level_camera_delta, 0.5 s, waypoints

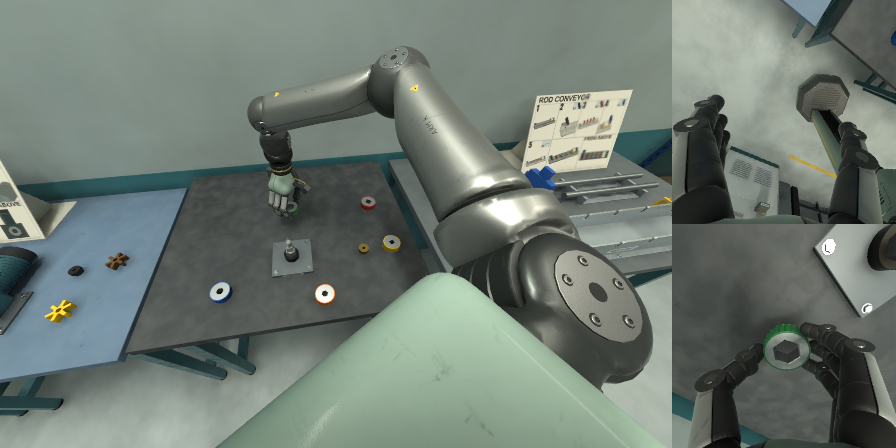R -150 531 520, 0 100 0, -51 0 -86, 48, tips 0 -30 144, 23 27 146, 0 35 147, -23 26 146. L -528 247 -104, 0 100 0, 81 0 59, 126, tips 0 76 145, 23 -74 147, 0 -74 147, -23 -74 147. Base. Head -36 50. Camera 600, 0 77 64, 100 0 0

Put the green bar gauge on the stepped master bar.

R509433406500491500486t500507498i500498500m500489498r500498500 L500500500500500500500 B500500500
